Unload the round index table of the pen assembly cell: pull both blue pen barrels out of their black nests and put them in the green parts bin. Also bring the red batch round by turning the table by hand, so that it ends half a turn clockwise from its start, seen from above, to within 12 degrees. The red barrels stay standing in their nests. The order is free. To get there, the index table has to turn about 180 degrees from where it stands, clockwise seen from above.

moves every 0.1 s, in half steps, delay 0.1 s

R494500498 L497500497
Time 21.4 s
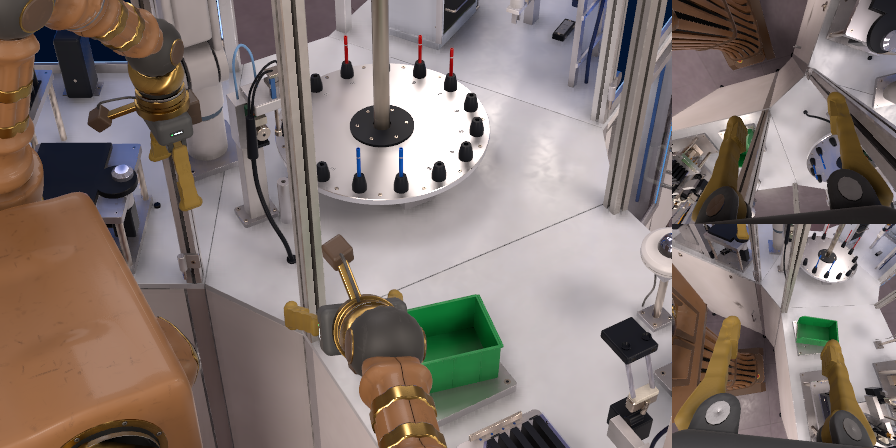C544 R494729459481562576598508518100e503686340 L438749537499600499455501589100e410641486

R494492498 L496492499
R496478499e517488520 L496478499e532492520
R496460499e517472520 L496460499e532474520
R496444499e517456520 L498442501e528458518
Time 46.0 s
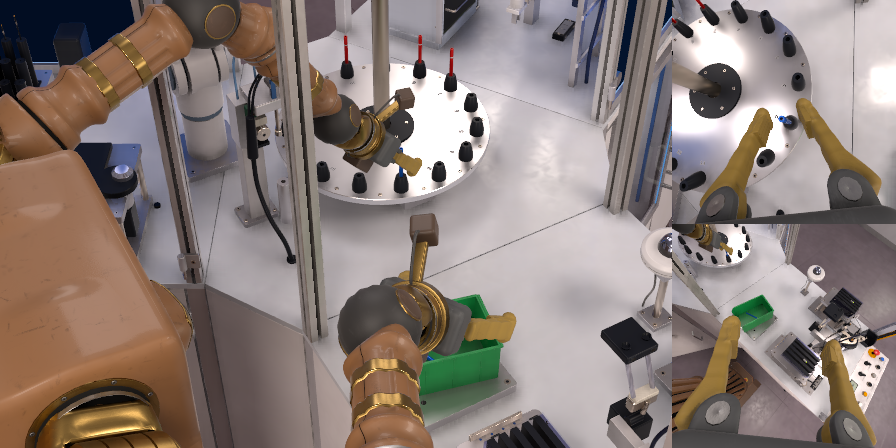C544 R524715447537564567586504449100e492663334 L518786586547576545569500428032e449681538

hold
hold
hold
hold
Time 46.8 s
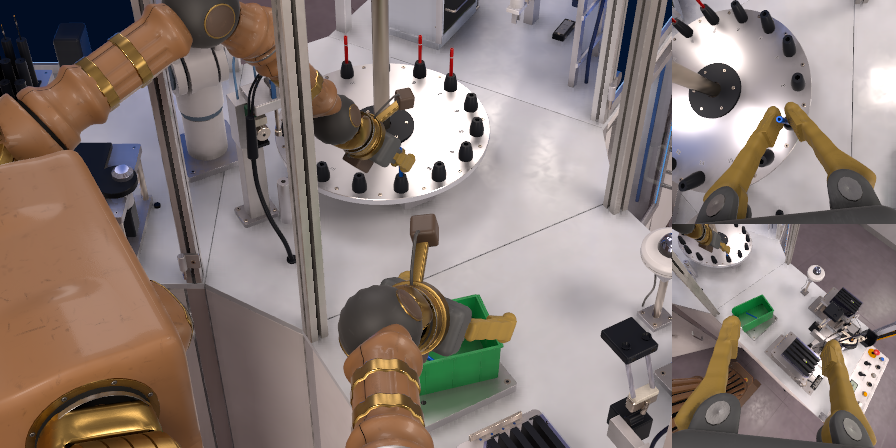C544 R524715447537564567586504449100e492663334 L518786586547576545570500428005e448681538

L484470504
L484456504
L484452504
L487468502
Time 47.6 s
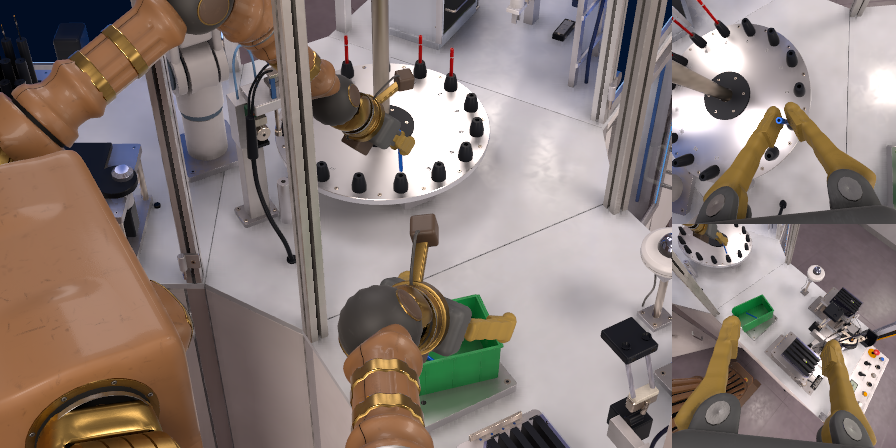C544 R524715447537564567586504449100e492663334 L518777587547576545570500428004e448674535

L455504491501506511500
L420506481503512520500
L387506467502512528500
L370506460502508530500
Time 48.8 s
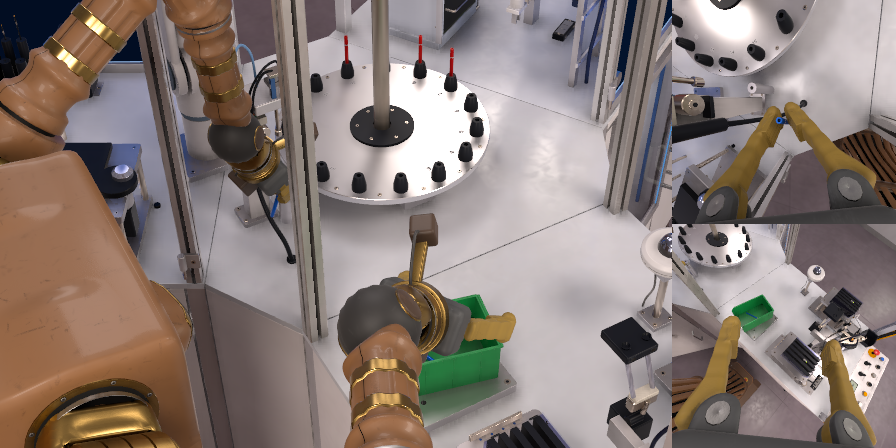C544 R524715447537564567586504449100e492663334 L469781564520587545565523427004e440658530

L391540408496486513500
L404538399492494514500
L428530388485504515500e538530476
L452518378482512513500e541516460
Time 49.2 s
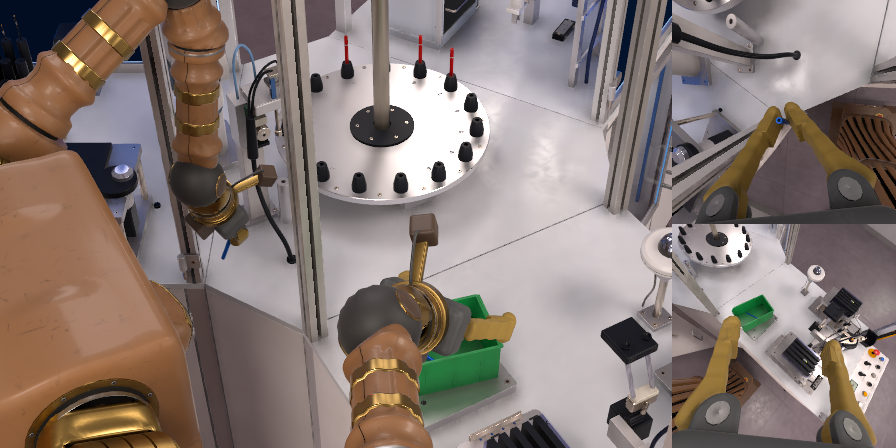C544 R524715447537564567586504449100e492663334 L452788548510589544567526431004e443662531

L483506370478522512500e542500435
L509496367478528510500
L536488369483532510500
L553482374488534507500e533472378
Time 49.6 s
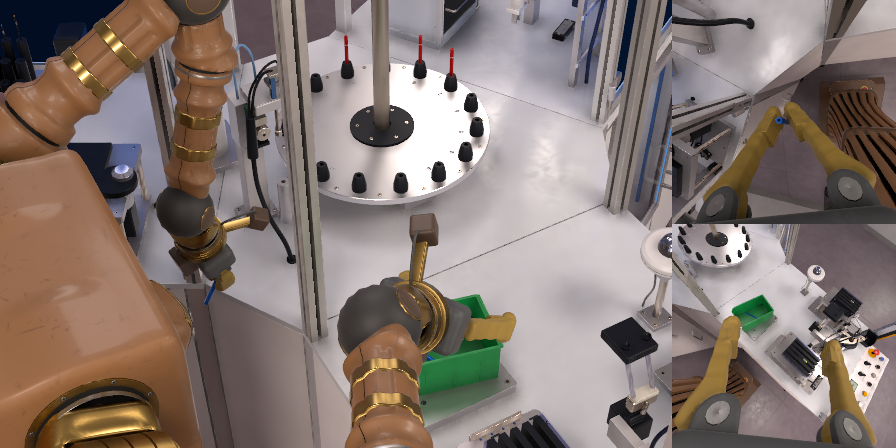C544 R524715447537564567586503449100e492663334 L450789526508594532556522420004e449663524

L572478381495536503500e524474388
L585476391501538496500e513482410
L601470409507540492500e506488435
L616466431510540488500e504494466
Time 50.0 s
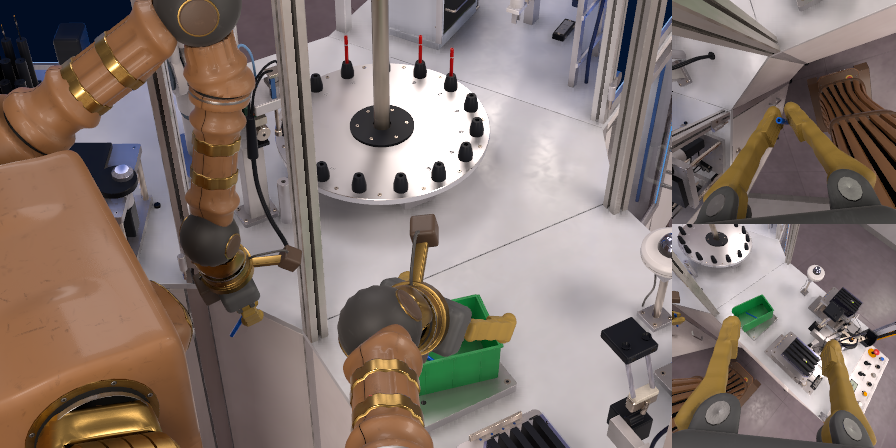C544 R524715447537564567586504449100e492663334 L463785507513595528537521410004e453658506

L626460459512542487500e499496487
L632458484513542485500e499502510
L632460505513540483500e502510523
L630462517511536482500e508516521
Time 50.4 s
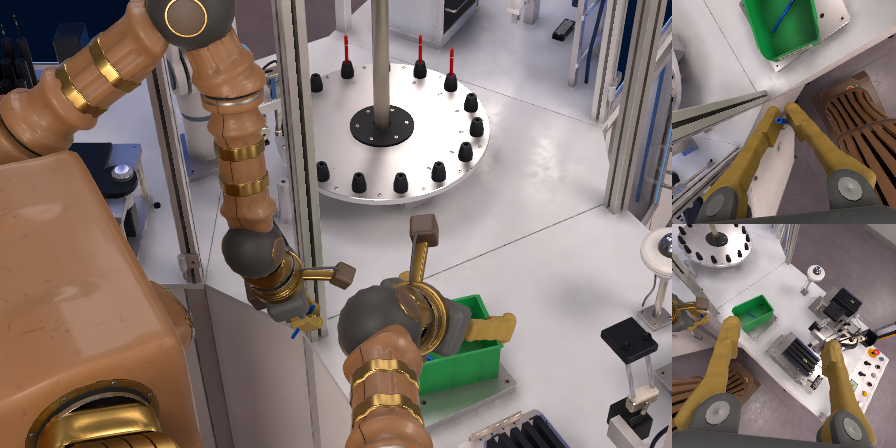C544 R524715447537564567586504449100e492663334 L488778500529591529513526404004e452656502

L627470528511530484500e516522511
L622476533508524488500e522530504
L606482531507516492500e523540521
L582484526506510495500e523542529
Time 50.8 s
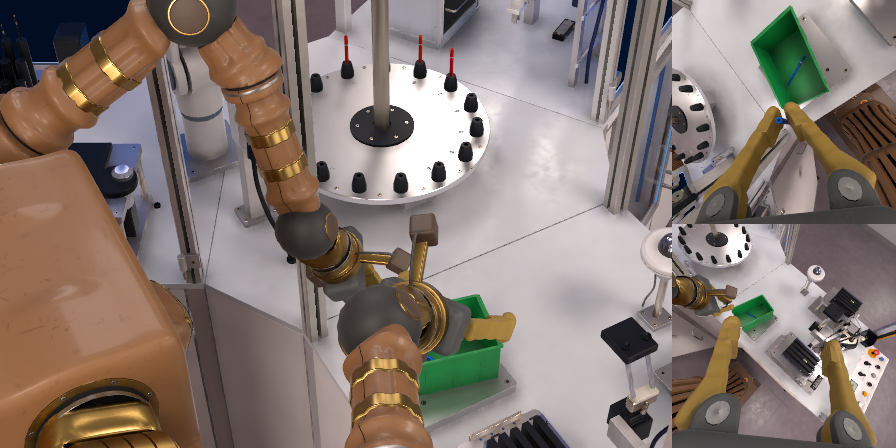C544 R524715447537564567586504449100e492663334 L510773505540587528501531405004e453657503

L549490518
hold
hold
hold
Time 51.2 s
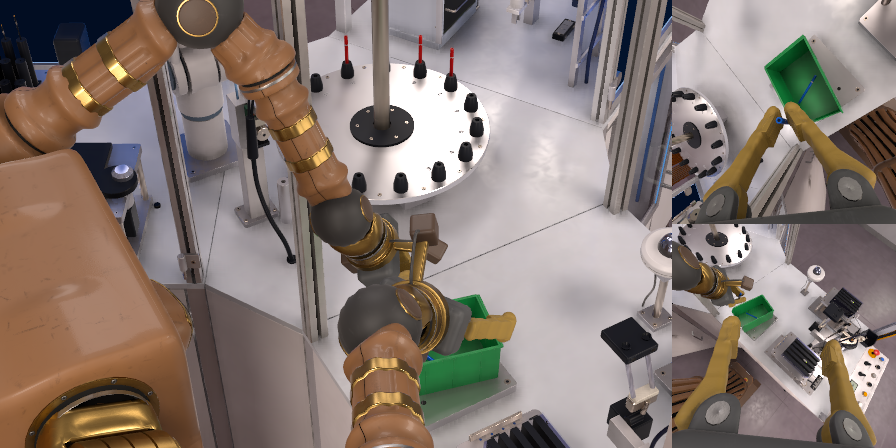C544 R524715447537564567586504449100e492663334 L517772508541586529499532405004e453659505

L492500500500500500500
hold
hold
R497502497 L492504498
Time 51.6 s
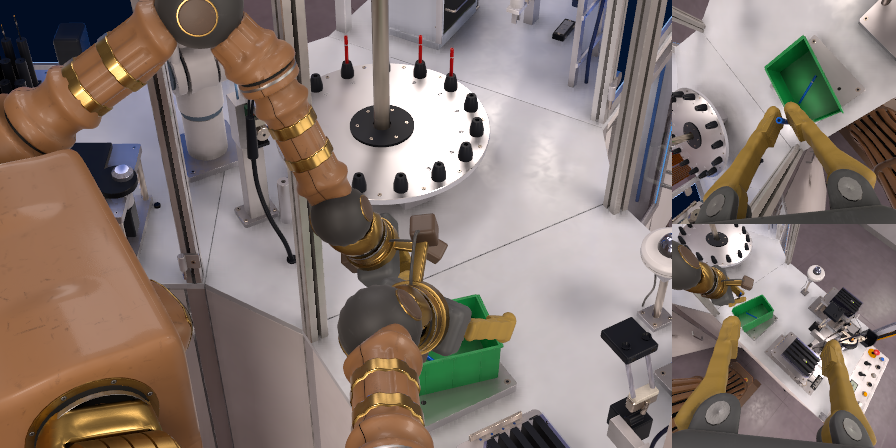C544 R524715447537564567586504449100e492663334 L517772508541586529499532405004e453659505

R495512496e518508526 L494514498e512538510
R495528496e518524526 L494530498e512554510
R494544498e518538526 L494546498e514570510
R496556499e521546527 L494560498e516580509
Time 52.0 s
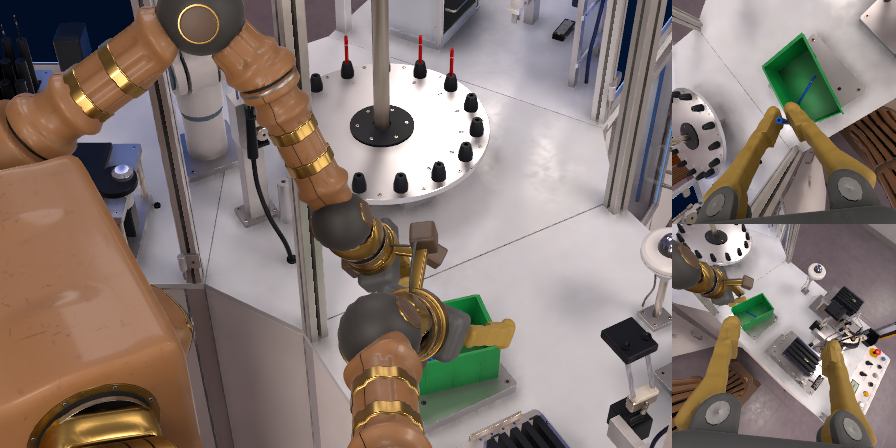C544 R524719447537564567586504449100e492667334 L517776508541586529499532405004e454663505

R496560499e521548527 L492562498e518582509
R497556497e519546526 L494558500e516580509
R497552497e518544526 L494552498e514574510
R495550496e516542525 L492550498e512574510
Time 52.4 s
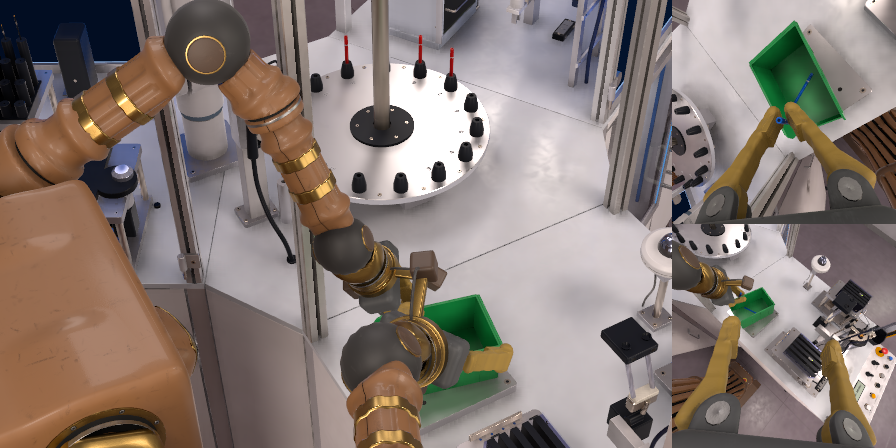C544 R524728447537564567586504449100e493674334 L517785508541586529499532405004e454671505

R494552498e516544525 L492552498e512576510
R496552499e516546525 L494554498e512576510
R496552499e516546525 L494554500e512578508
R497552497e516546525 L494554498e512576508
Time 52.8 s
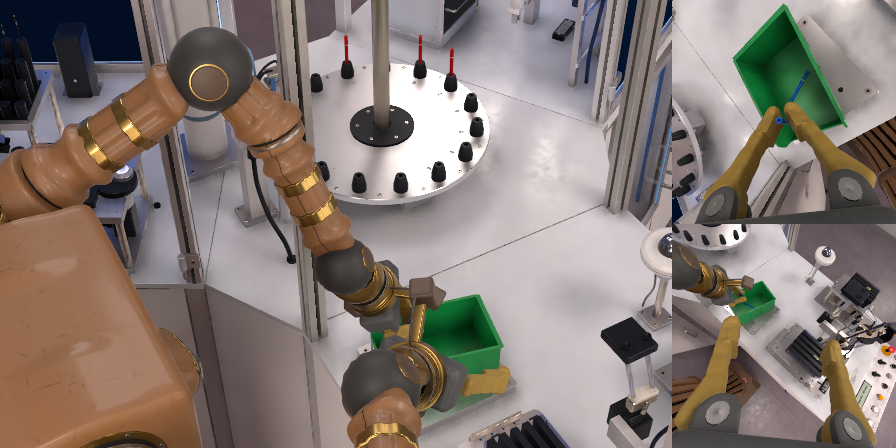C544 R524737447537564567586504449100e493683334 L517794508541586529499532405004e454680505

R495548496e514544523 L492550498e510572507
R495538496e512542522 L492540498e506566508
R496522499e512526522 L494524498e506550508
R496508499e514508525
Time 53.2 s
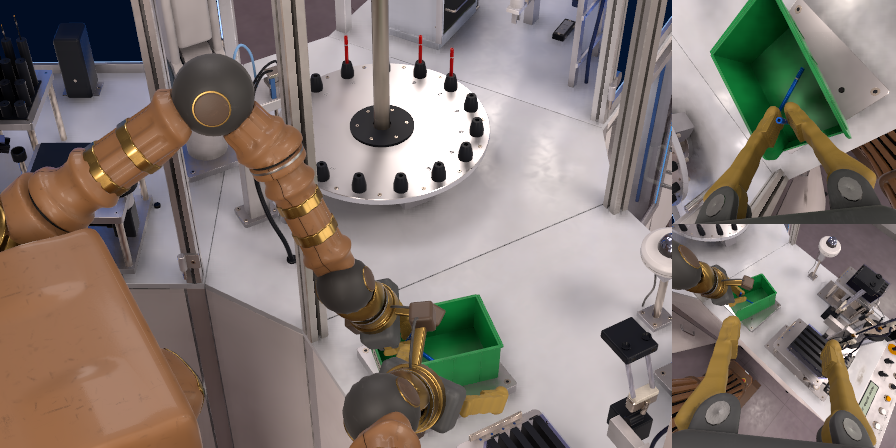C544 R524745446537564567586504449100e493692334 L517803508541586529499532405004e454689505

hold
hold
hold
hold
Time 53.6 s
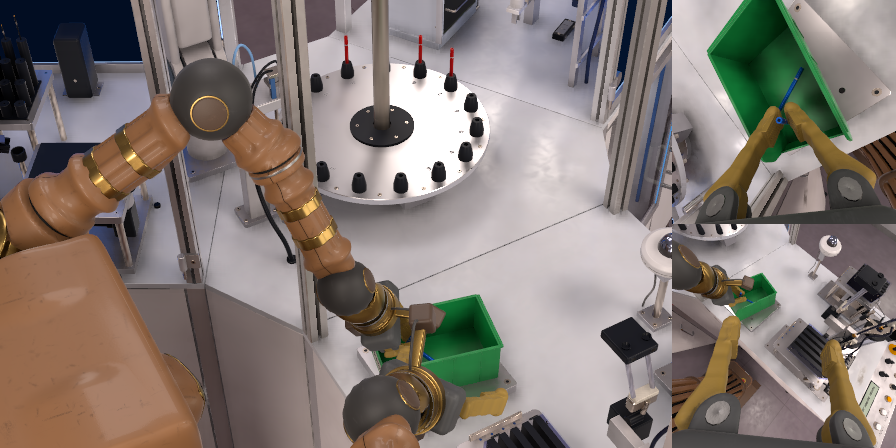C544 R524746447537564567586504449100e492694334 L517803508541586529499532405004e453690505

hold
L492502500500500500516
hold
hold
L494500498
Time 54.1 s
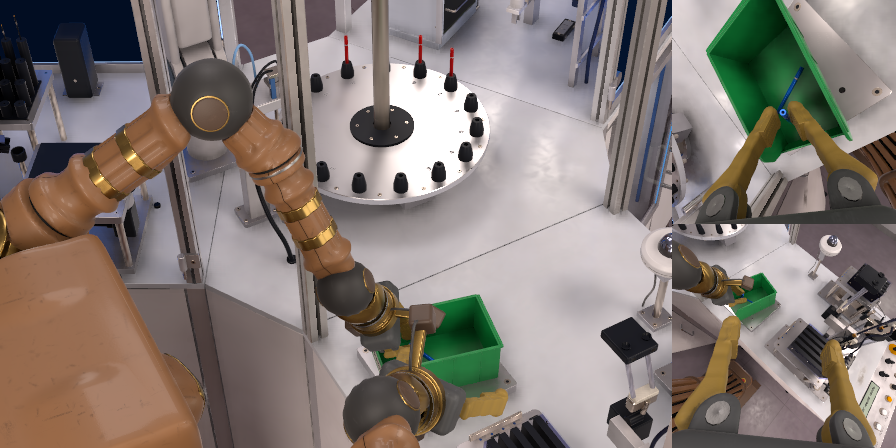C544 R524746447537564567586504449100e492694334 L517803508541587529499532405021e453690505

hold
hold
hold
hold
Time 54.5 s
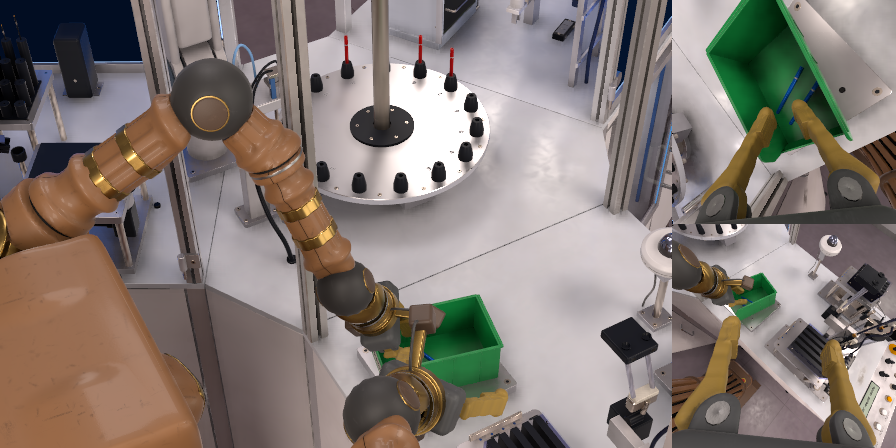C544 R524746447537564567586504449100e492694334 L517803508541587529499532405022e453690505

hold
L494500498
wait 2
L494498498
R496488499e516484523 L494490498e512514510
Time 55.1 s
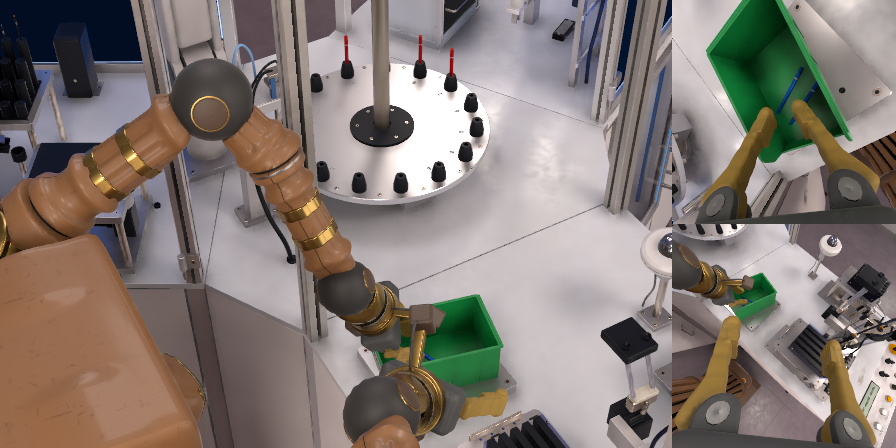C544 R524746447537564567586504449100e492694334 L517803508541587529499532405022e453690505

R496474499e516470523 L494476498e512498510
R497456497e514452523 L494460498e512482510
R495442496e514442523 L494444498e509470511
R495438496e512436522 L494438498e509464511
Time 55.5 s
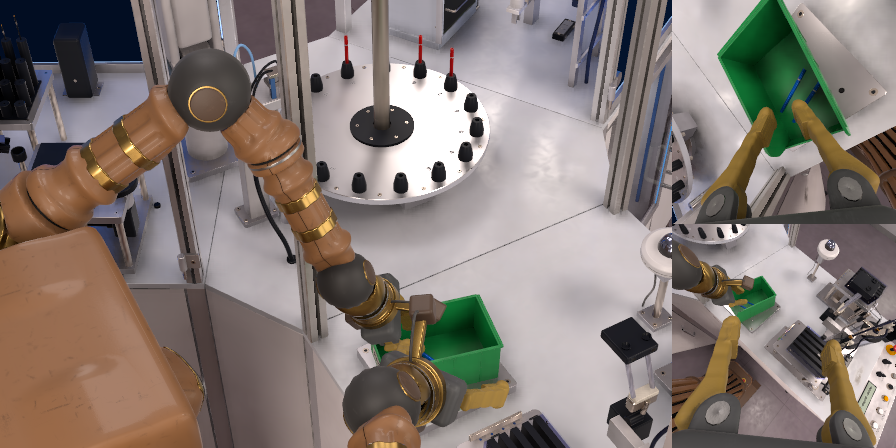C544 R524740447537564567586504449100e492689334 L517797508541587529499532405022e453684505

R496438499e514436525 L492438498e509464511
R496444499e516440525 L492448498e513470512
R496448499e518442526 L494450498e513474512
R497450497e518444524 L494452498e515476513
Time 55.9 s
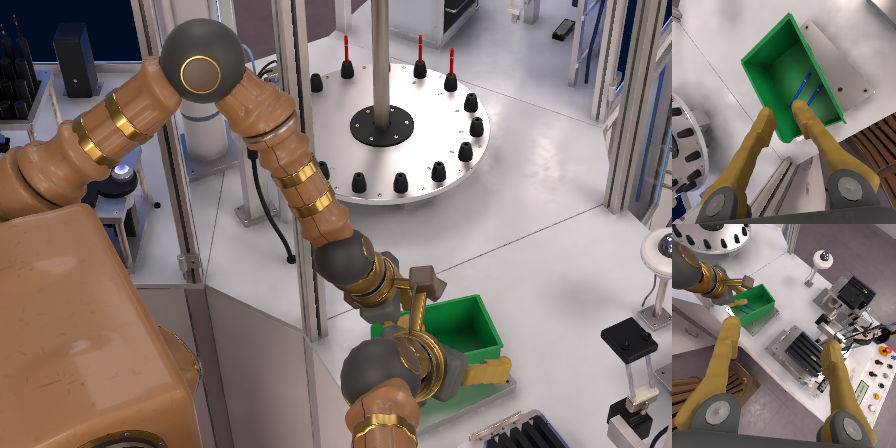C544 R524731447537564567586503449100e492681334 L517788508541587529499532405022e452677505

R497448497e518442524 L494448498e513472512
R495446496e518440526 L492448498e513472512
R494446498e518440526 L492448498e513472512
R494446498e518440526 L494450498e513474512
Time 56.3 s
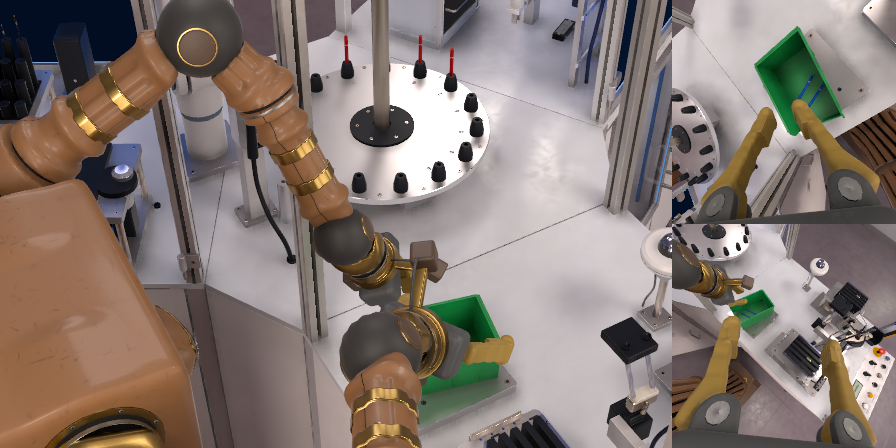C544 R524721447537564567586504449100e492671334 L517778508541587529499532405022e452666505

R496454499e519442526 L494456498e518478511
R497466497e523450528 L494468498e519488512
hold
hold
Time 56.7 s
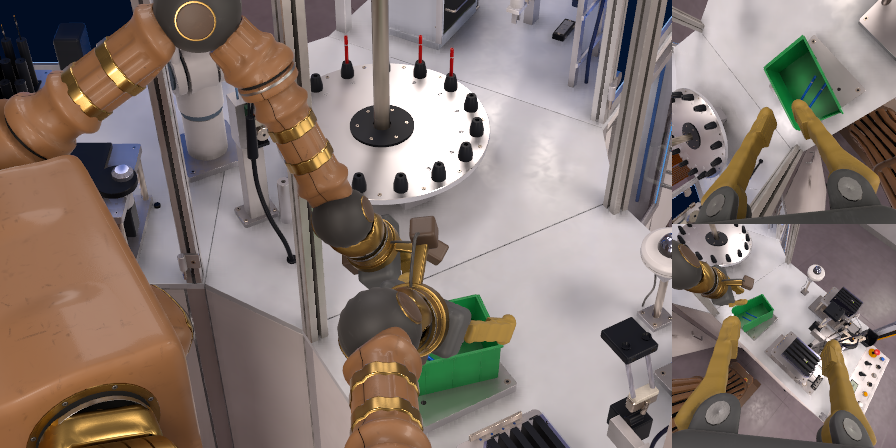C544 R524715447537564567586503449100e492664334 L517772508541587529499532405022e453660505

hold
R494496498
hold
hold
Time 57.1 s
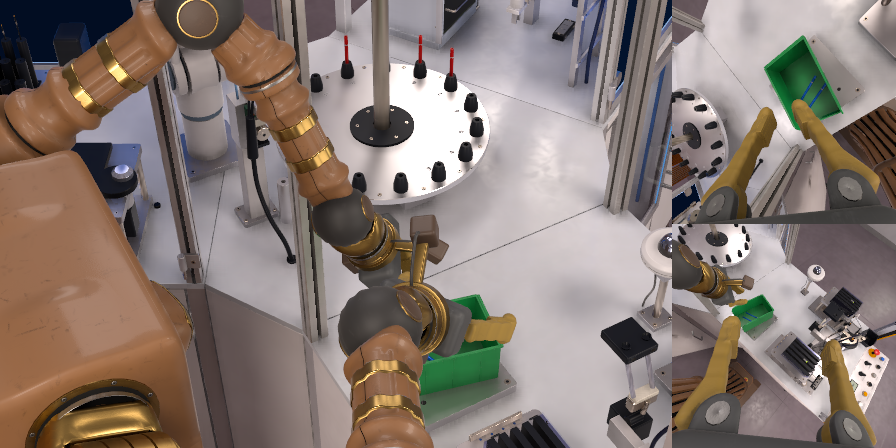C544 R524715447537564567586504449100e492663334 L517772508541587529499532405022e453659505

L464500488496486501516
L434502477491472504500
L401506467488460505500
L385510465488456507500e502498492
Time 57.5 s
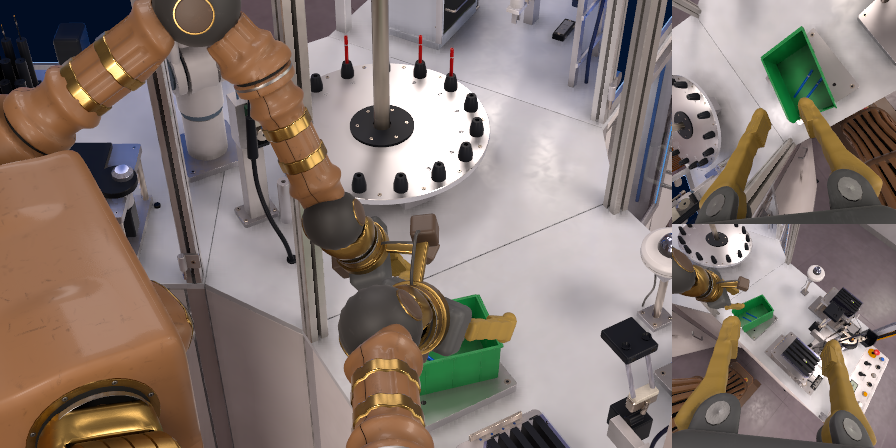C544 R524715447537564567586504449100e492663334 L511772506537588529507529405038e453658504

L375514470492454506500e503500488
L369520477493456502500
L365524490498454501500
L363526504498454499500
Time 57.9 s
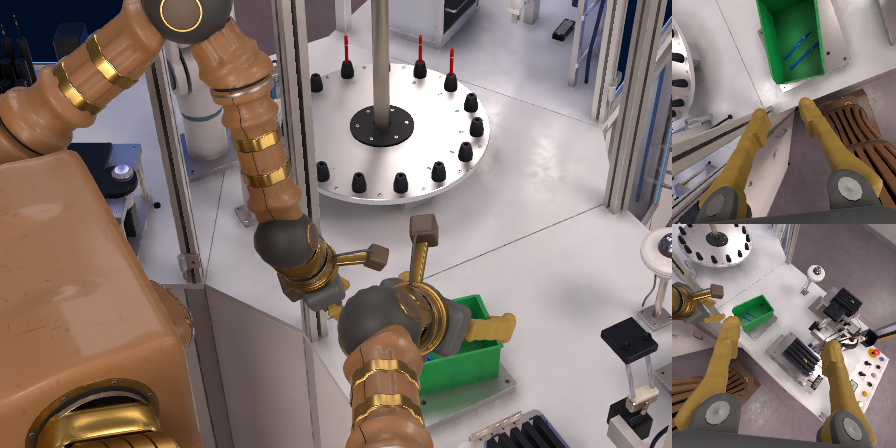C544 R524715447537564567586504449100e492663334 L488775501526590534535524409038e451655501

L368528531501454498500
L375528558502456499500
L386528584507462498500
L398528602508470500500
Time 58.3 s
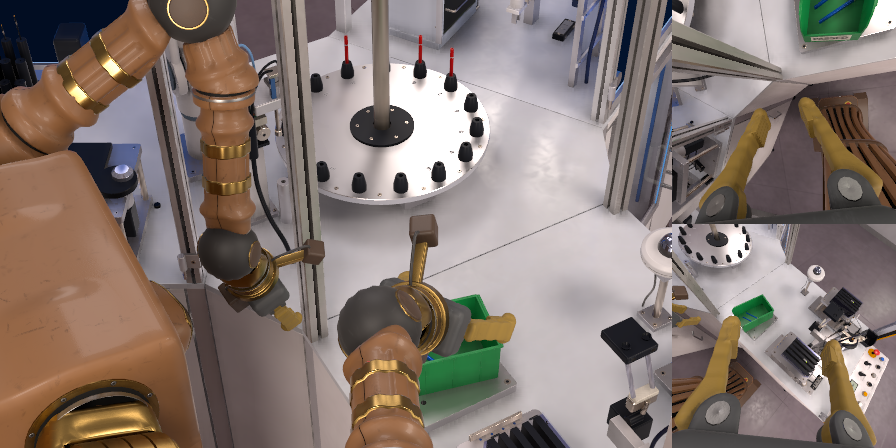C544 R524715447537564567586504449100e492663334 L468780509518590540557524421038e452658508

L409530613510478501500e497540582
L419528620512486501500e488538586
L437524625512494501500e479530581
L456516629512502501500e468518576
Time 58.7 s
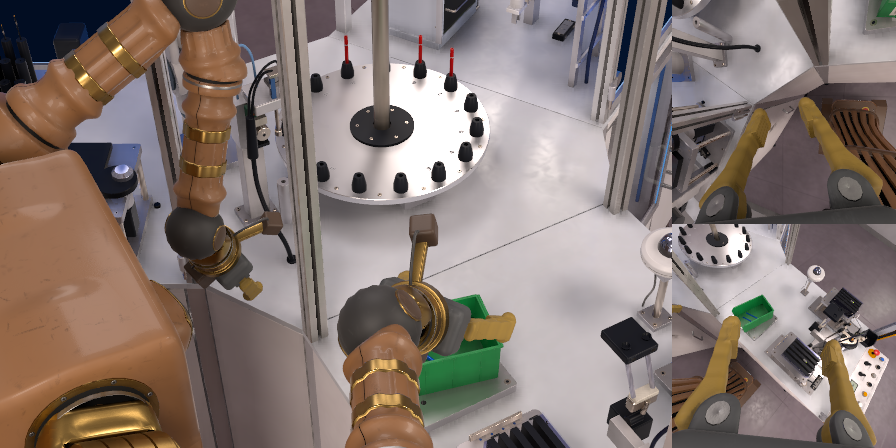C544 R524715447537564567586504449100e492663334 L456784527514588546564527429038e451663519

L486504627510510503500e463500556
L514490623507520504500e463482535
R497498497 L547476609505528506500
L574464598503534505500
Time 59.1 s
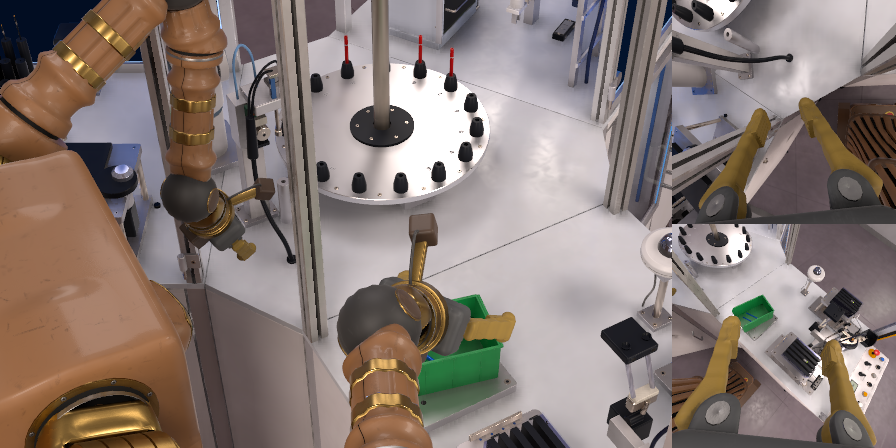C544 R524715447537564567586504449100e492663334 L456784550517586548557532424038e441662533

L591460587501534502500
L601462581501532498500
L609472575500524494500e529514479
L615484569499516489500e541536487
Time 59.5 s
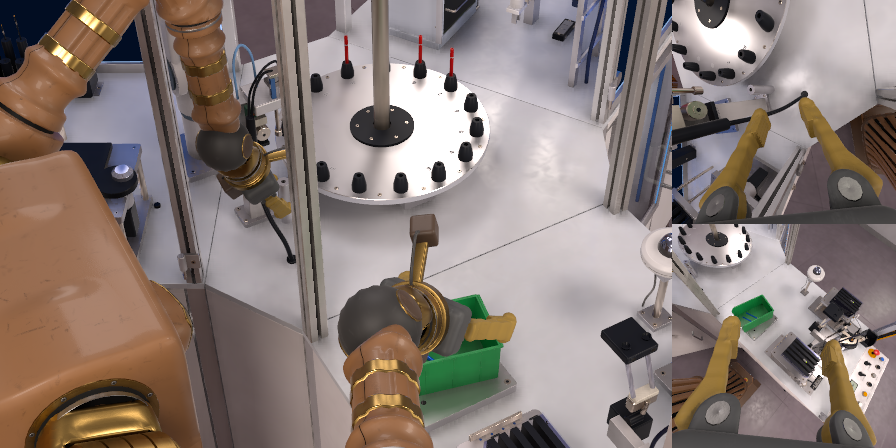C544 R524715447537564567586504449100e492663334 L471779563525586545543532416038e438657532

L618498561499506483500e549556495
L619508555497496476500e552574507
L615516554496488472500e553586511
L614520554497484468500e552596513
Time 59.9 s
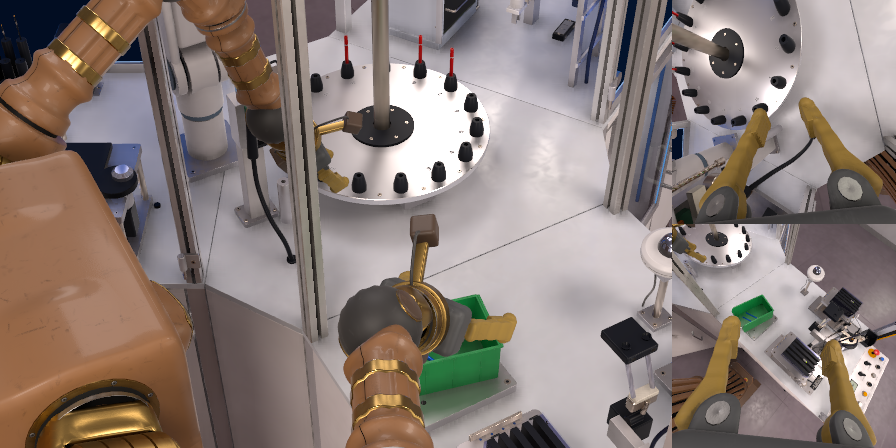C544 R524715447537564567586504449100e492663334 L493779574534584543543527414038e441661533

L610524551495478465500
L609524546494474463500
L606524543495474461500
L600524542495478461500
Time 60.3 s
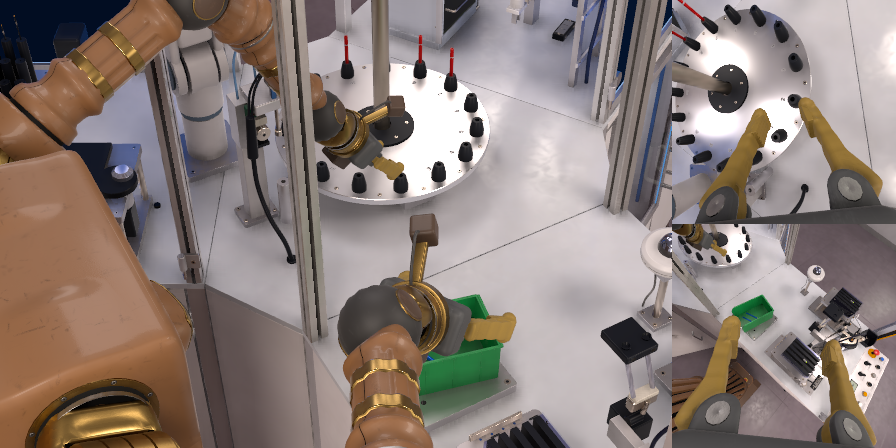C544 R524715447537564567586504449100e492663334 L516783585546576546559512420038e447677537

L583522538497484466500
L563518533500490473500
L534512518501496482500
hold
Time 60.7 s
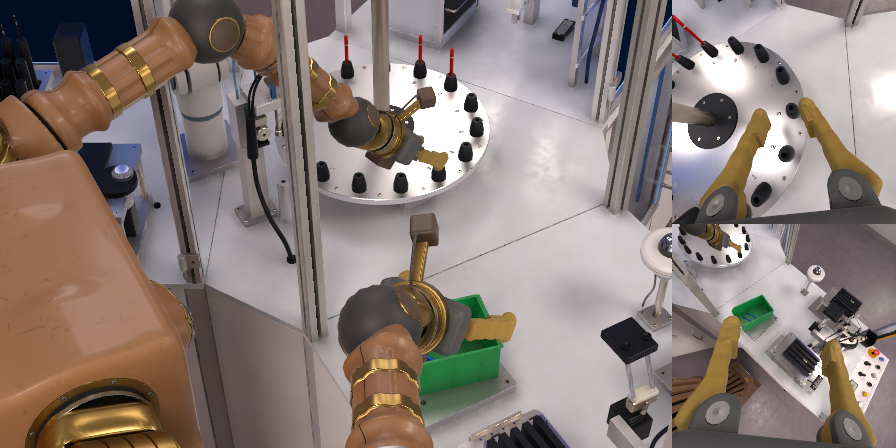C544 R524715447537564567586504449100e492663334 L529785590554569548565502424038e449688540

L489506501501498496500
hold
hold
hold
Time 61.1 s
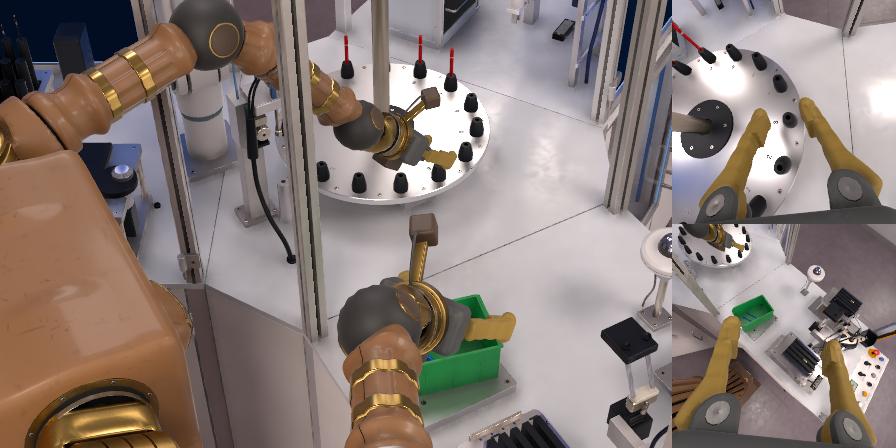C544 R524715447537564567586504449100e492663334 L531786591556567549565500424038e449692541

L484524504502496499500
L487544509505494497500
L485556510502496499500
L483552508499498502500
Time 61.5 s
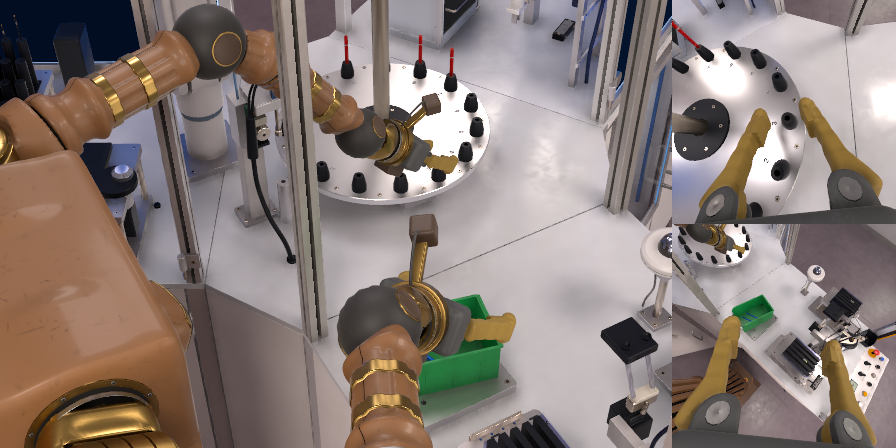C544 R524715447537564567586504449100e492663334 L532790591556566550566500425038e449695541

L480532503
L479516500499498504500
hold
L475502501499498502475
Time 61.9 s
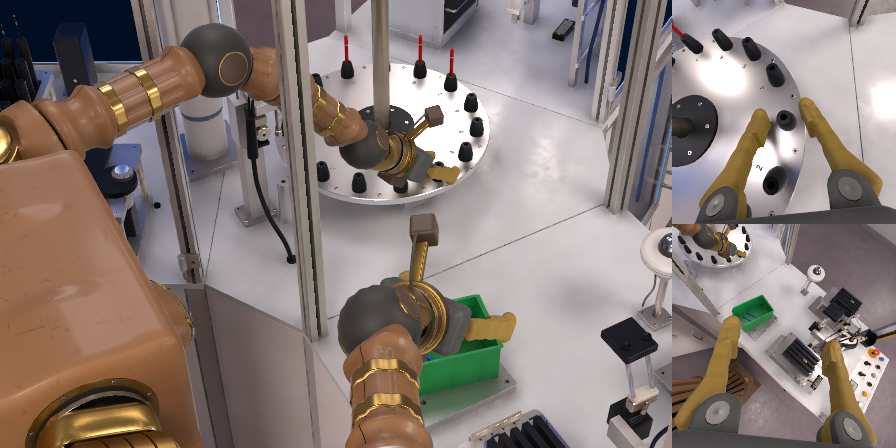C544 R524715447537564567586504449100e492663334 L533795592556566550566500425038e451702540

hold
hold
hold
L471504500499498504500
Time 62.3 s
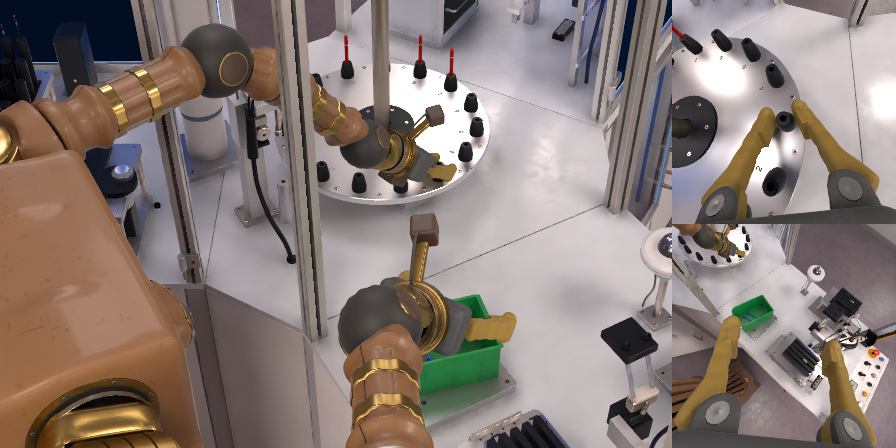C544 R524715447537564567586504449100e492663334 L533795592556566549566500425021e451702540

L457506490493504510500
L441506481486510519490
L419506470483510522500
L403506468483504522500
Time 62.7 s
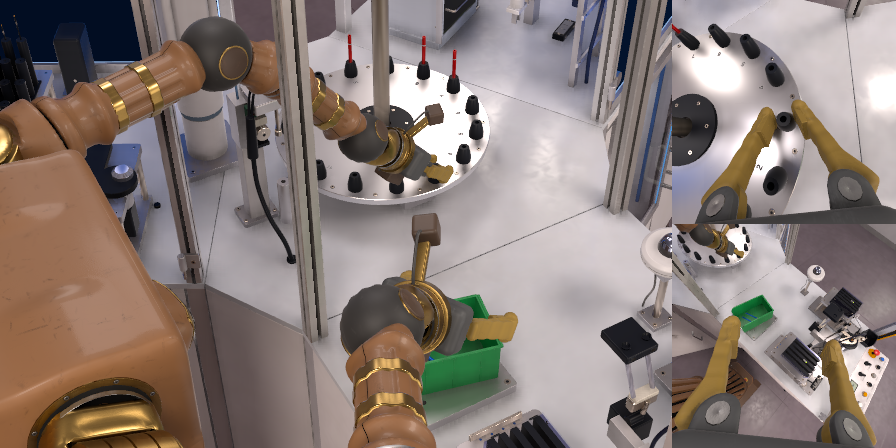C544 R525715447537564567586504449100e492663334 L531795591554572544563500422021e450700541

L390506470483492522500
L379508478483480522500
L370508488484466518500
L367508499487456515500
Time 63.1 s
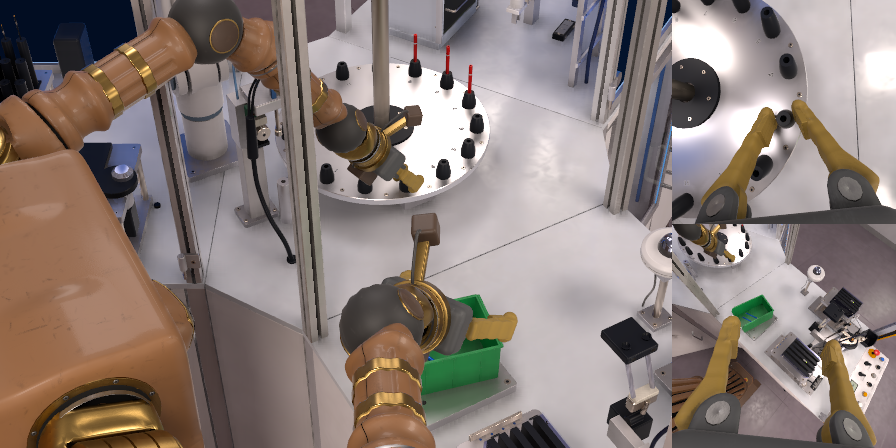C544 R525715447537564567586504449100e492663334 L518795586545581538565500424021e448690541

L367508514491452510500
L369508527492448506500e544506442
L372508538498446506500e547518445
L380508547501446502504e546528449
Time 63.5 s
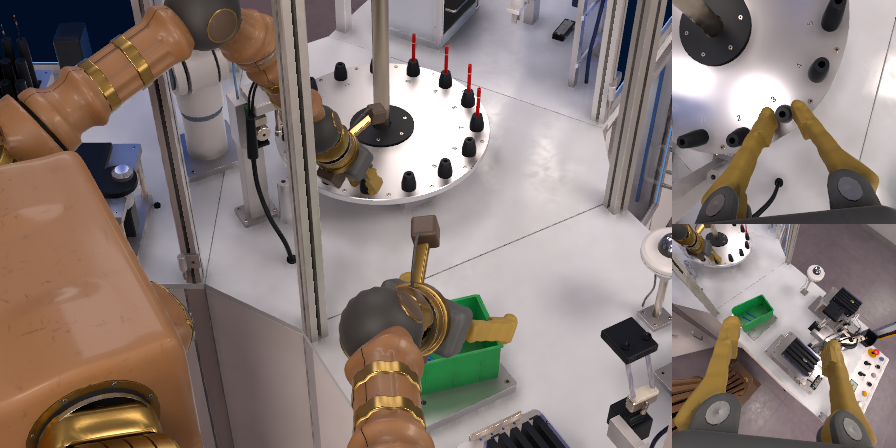C544 R524715446537564567586504449100e492663334 L501795585531585542581498442019e449682538

L393508552508446502500e549536447
L406508550510450501500e550544450
L428508540508464502500e546546455
L455508520504482499500e534542470
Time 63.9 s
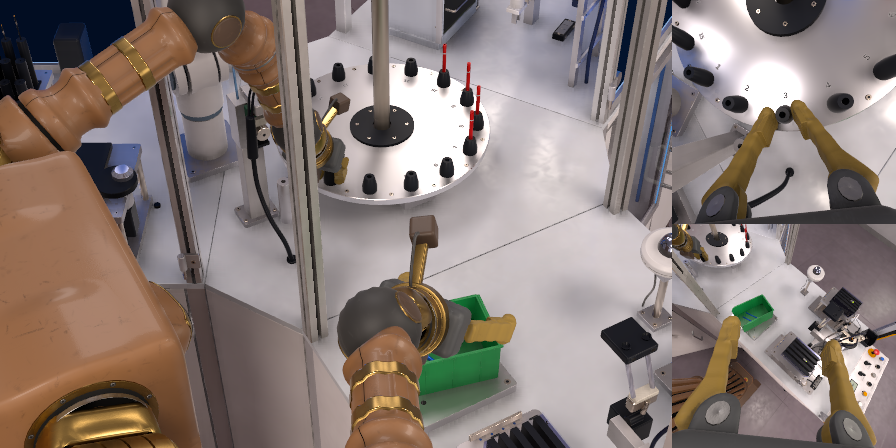C544 R524715446537564567586504449100e492663334 L487795592517584551595500469019e450680535

Le540544464
hold
hold
hold
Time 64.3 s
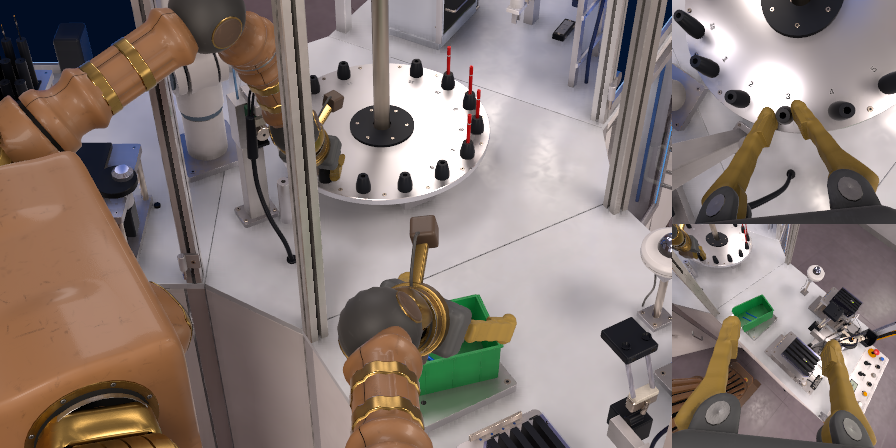C544 R524715446537564567586504449100e492663334 L486795593516584552596500471019e451681535

hold
hold
hold
hold
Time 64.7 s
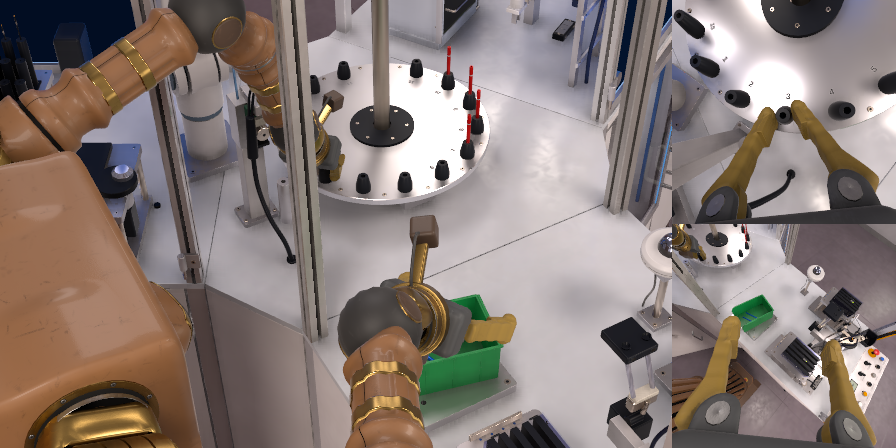C544 R524715446537564567586504449100e492663334 L486795593516584552596500471019e451681535

L473508507501496502519
hold
hold
hold
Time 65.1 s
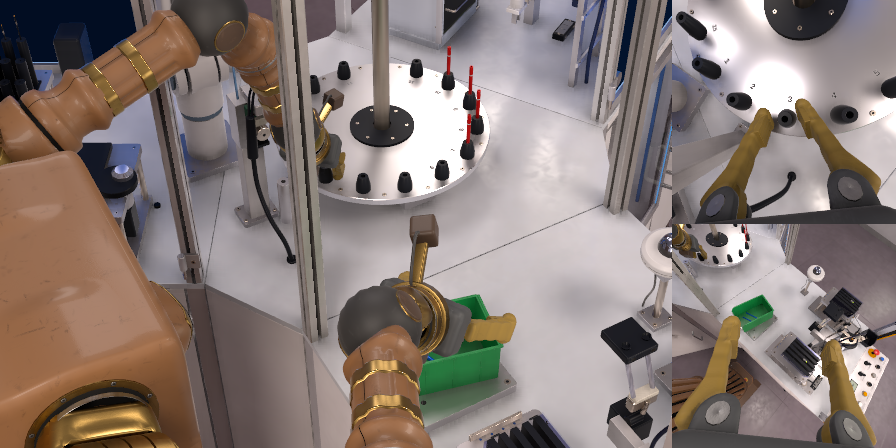C544 R524715447537564567586504449100e492663334 L486796594515584553596500472038e452682534

hold
L474480490504504501500
L481456488507510498500
L510442486509520496500
